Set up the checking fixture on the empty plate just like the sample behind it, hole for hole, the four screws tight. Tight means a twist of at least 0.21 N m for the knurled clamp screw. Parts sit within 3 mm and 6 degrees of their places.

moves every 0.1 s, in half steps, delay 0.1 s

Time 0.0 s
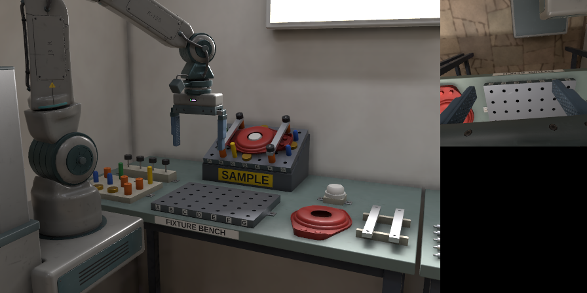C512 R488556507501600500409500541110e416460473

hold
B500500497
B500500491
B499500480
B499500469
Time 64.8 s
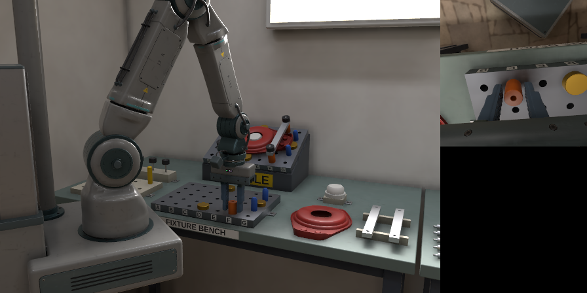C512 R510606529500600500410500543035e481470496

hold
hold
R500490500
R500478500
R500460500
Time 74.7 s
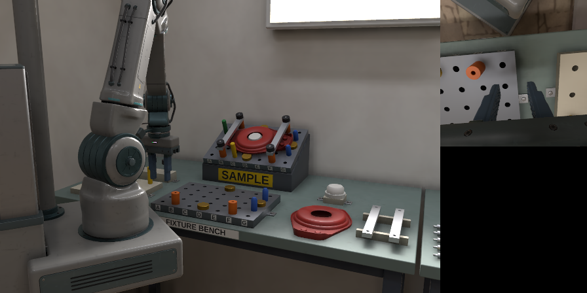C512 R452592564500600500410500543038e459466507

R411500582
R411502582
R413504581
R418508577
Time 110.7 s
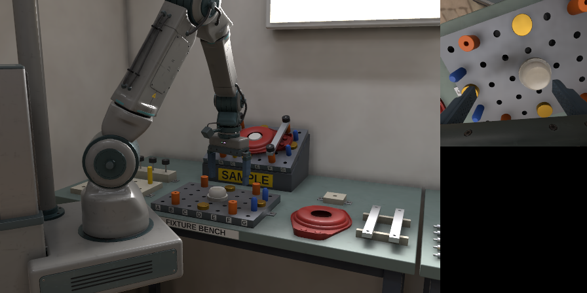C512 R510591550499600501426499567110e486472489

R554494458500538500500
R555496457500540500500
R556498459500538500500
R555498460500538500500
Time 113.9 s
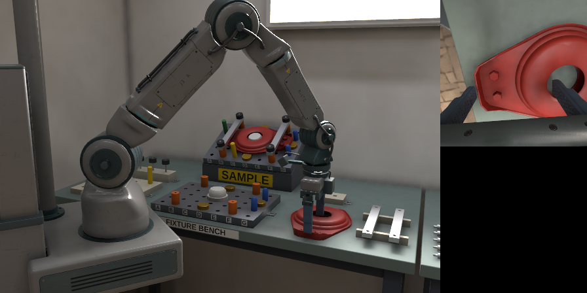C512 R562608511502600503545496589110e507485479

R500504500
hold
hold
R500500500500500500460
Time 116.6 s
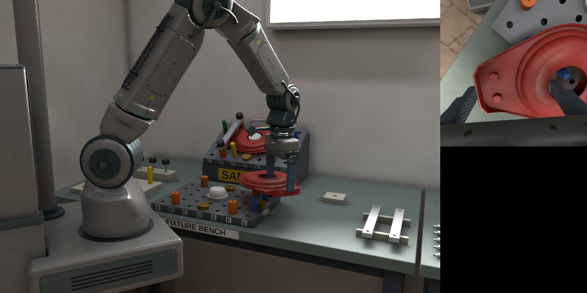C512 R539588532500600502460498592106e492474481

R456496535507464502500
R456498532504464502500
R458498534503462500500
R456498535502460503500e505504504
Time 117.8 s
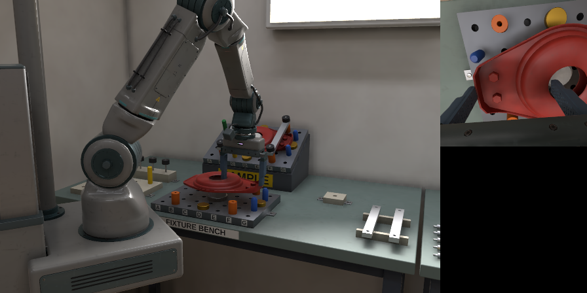C512 R517593550498600502410497543106e494475487

hold
R500496500501500504500
hold
hold
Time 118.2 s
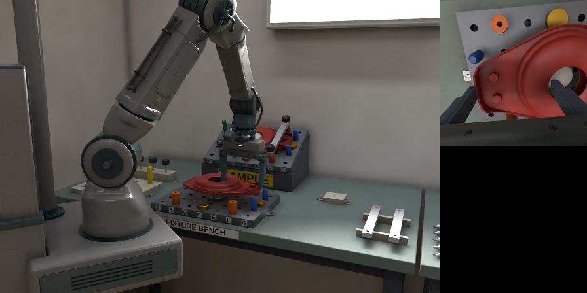C512 R517593550497600502410496543106e494476487

R498504501
R497510502
R497514502
R498514501
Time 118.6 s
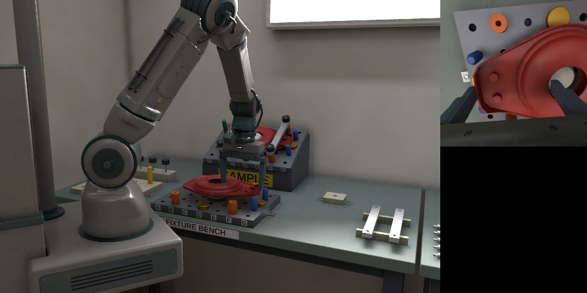C512 R517596550497600502410496544106e496477488

R497514500
R499514498
R499510498
R498508501
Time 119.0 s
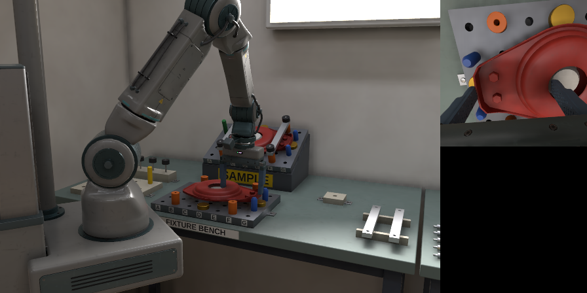C512 R517599550497600502410497544106e497478489

R498504501
R498502501
hold
hold
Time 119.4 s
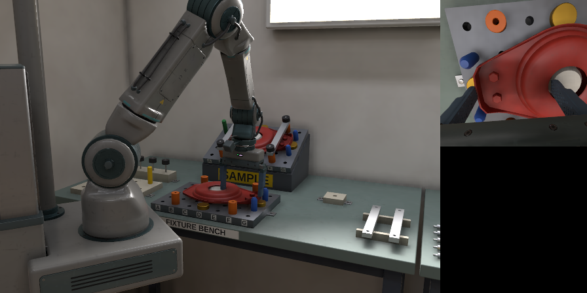C512 R517600550496600502410496543106e498479489

R499504498499500498510
hold
R497500500
R499494498
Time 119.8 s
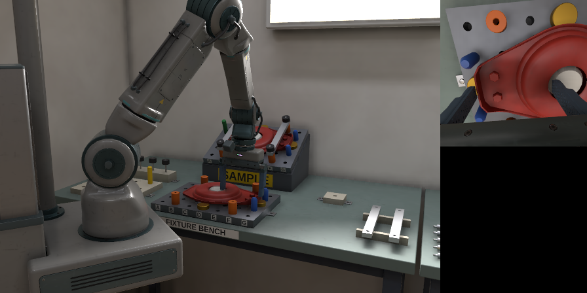C512 R517600550497600502410496544110e498479490

R500484500
R500474500
R509470496
R525472484
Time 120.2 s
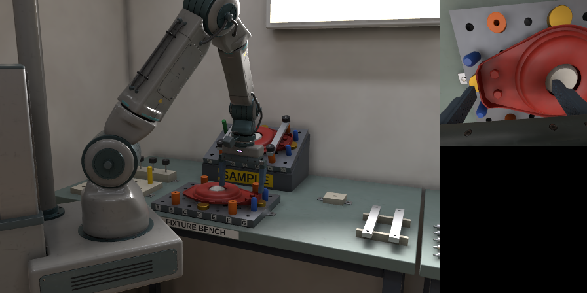C512 R518595549497600502410497543110e496477488

R550478471500500500460e505500466
R571484458500500500460e518508460
R589488449499500498460e524514458
R596492445499500498467
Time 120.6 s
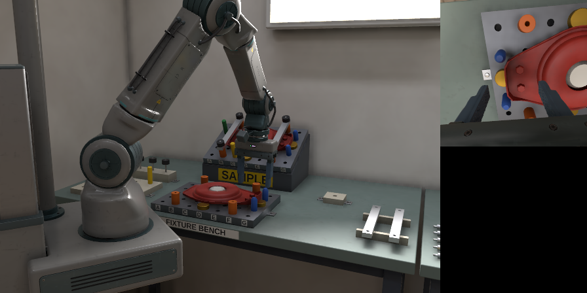C512 R530592542498600502410497543059e498478481

R597496444
R599498442
R599498442499500498500
R600498444
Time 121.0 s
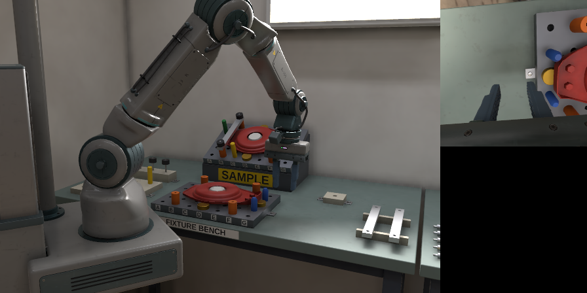C512 R550591530498600501410497543038e504483473

R599500442
R599502442500500497500
R599504442e539542472
R600506444e541548475
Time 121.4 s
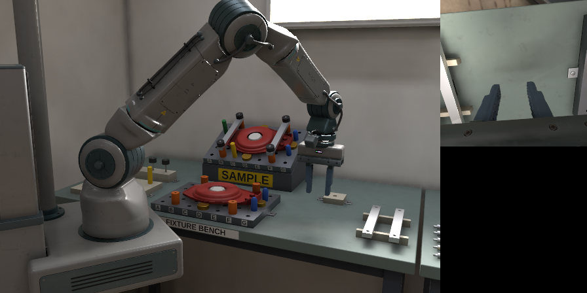C512 R571591518499600501410499543038e511490468

R599510445499500498500e542550479
R593512447e539552486
R580516454e536550491
R564524463e531546495
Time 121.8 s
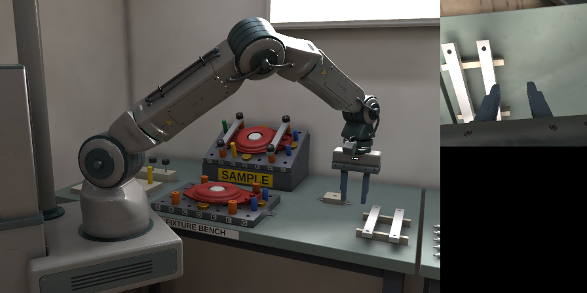C512 R591594506499600501410499543038e520501464

R544526475e523534498
R522524489e513522498
R508516497
R500508500499500498500
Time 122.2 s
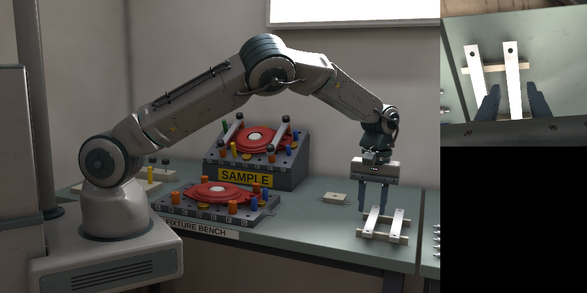C512 R595599504500600501410499543038e524507464

hold
hold
hold
R503500508
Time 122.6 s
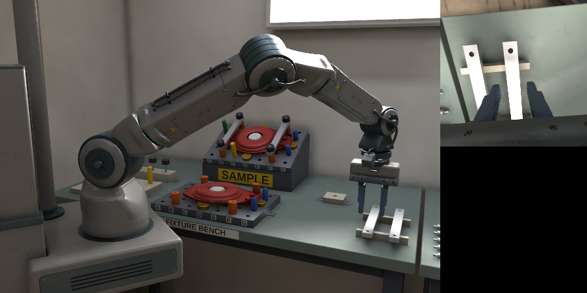C512 R595599504500600500410500543038e523506464

R509500518
R516506535
R522512543
R517528537
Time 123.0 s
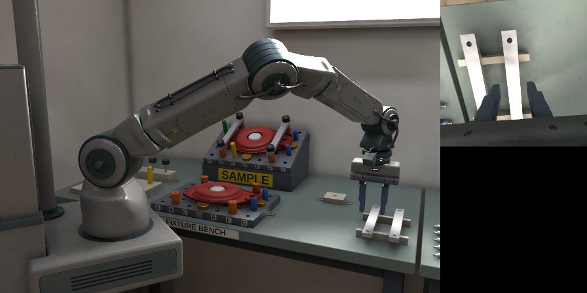C512 R599600511500600500410500543038e526510469

R510540520
R503538508500502497500
R501526502
R500512500
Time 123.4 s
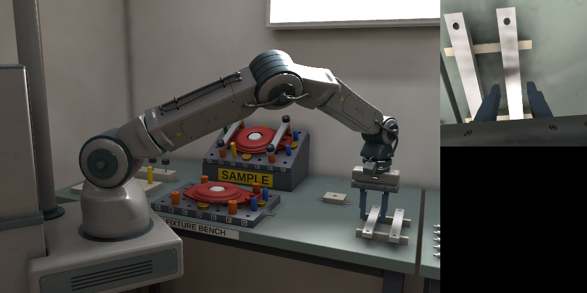C512 R599607513501600500410501544038e528514471

hold
hold
R498500501500500500462
hold
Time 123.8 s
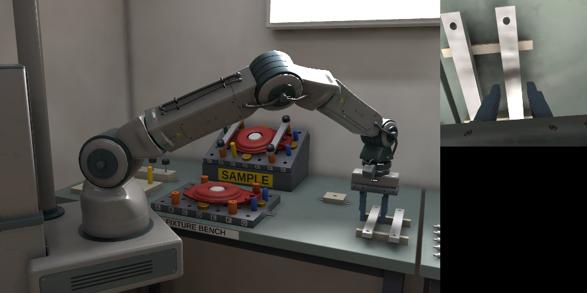C512 R599607513501600500410501544033e528514471

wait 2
R500498500
R500492500
R500484500
R500476500
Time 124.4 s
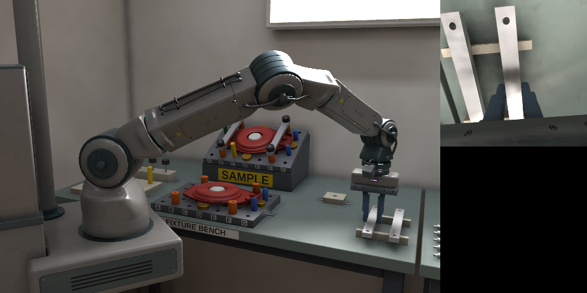C512 R599606513501600500410501544021e528514471

R500466500
R497454500
R488438504
R474422512e472456493
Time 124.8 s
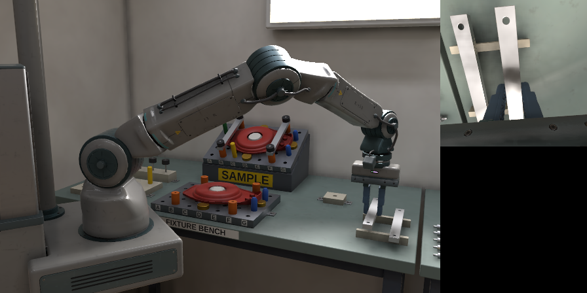C512 R599598513501600500410501544021e526509471

R454416521
R432420530
R416436537
R404452541
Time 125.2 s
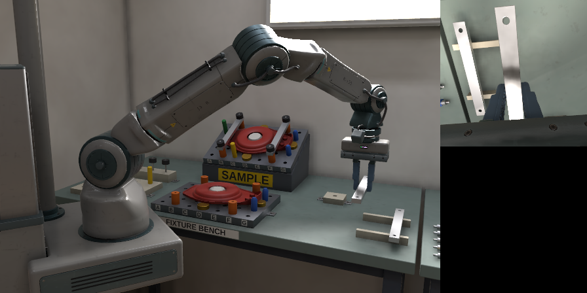C512 R589583517501600500410501544021e516495470

R399468544
R397478546
R395488547
R393494546e454458511
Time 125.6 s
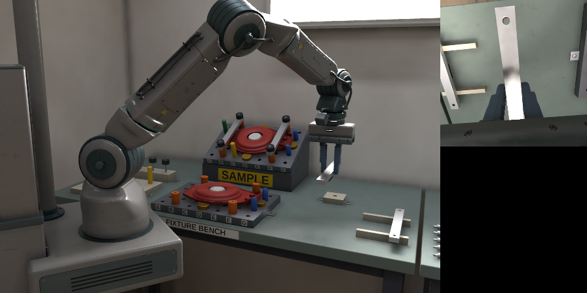C512 R568577527501600500410501544021e505483473

R393496546500498503500
R394498545
R395498547
R395498547
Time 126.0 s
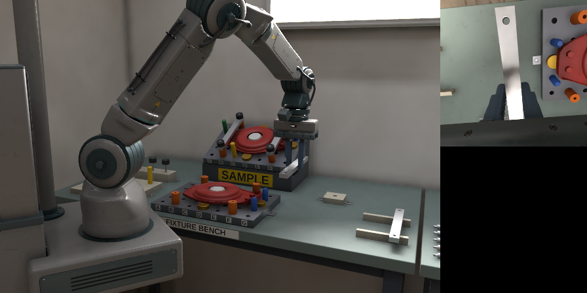C512 R546577536500600500410500543021e495476477

R397500546
R397506546
R413528537
R442562525
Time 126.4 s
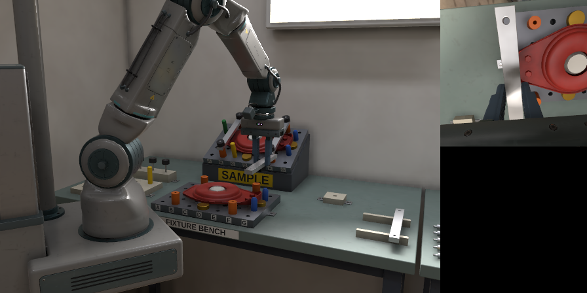C512 R525578546501600500410500543021e487471482

R472582513
R489578505e545530521
R496558501
R499538498
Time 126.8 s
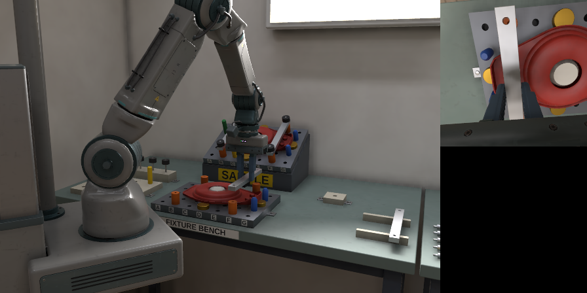C512 R520593549500600500410500543021e495477487

R500522500
R500508500
hold
hold
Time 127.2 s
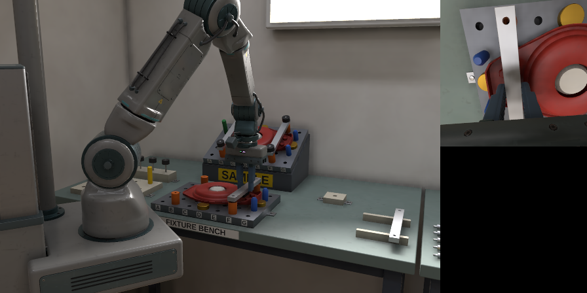C512 R520597549500600500410500543021e497478488

hold
R500502500
R500504500500502500500
R498506501
R498504501
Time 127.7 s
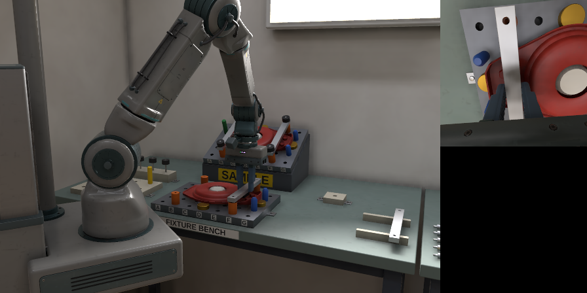C512 R520598549500600500410500544021e497478489

R500502500
R502502499500500500512
hold
hold
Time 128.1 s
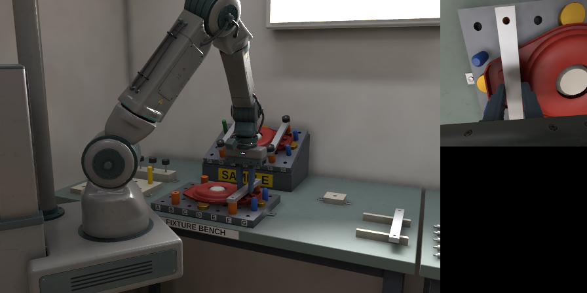C512 R520599549500600500410500544033e497478489

hold
R500498500
R500492500
R500484500
R500474500
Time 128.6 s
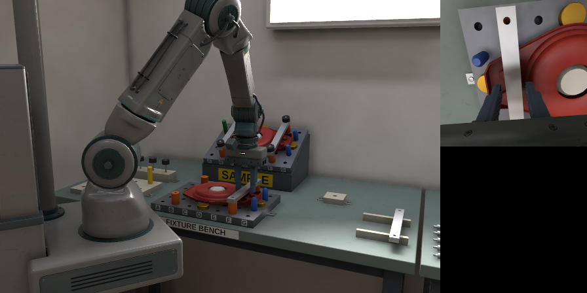C512 R520597549500600500410500544033e496478488

R502466499
R519466489
R539472476500500500504
R566480462
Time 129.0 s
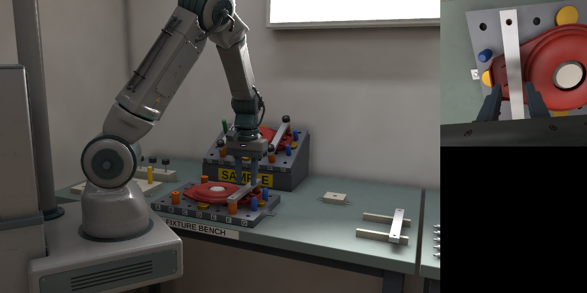C512 R523591546500600501410500544036e494475485

R585486453
R595492447
R600496444e538524460
R600496444
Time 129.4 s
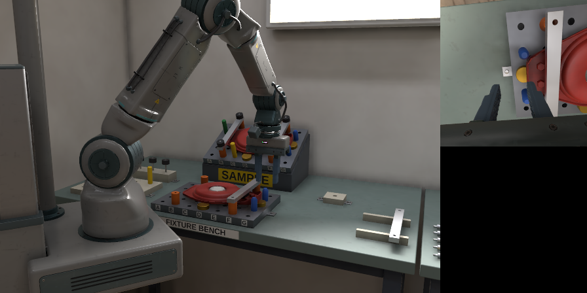C512 R542589536500600501410500544037e499479477

R599498442
R599498445
R600500444
R600500444
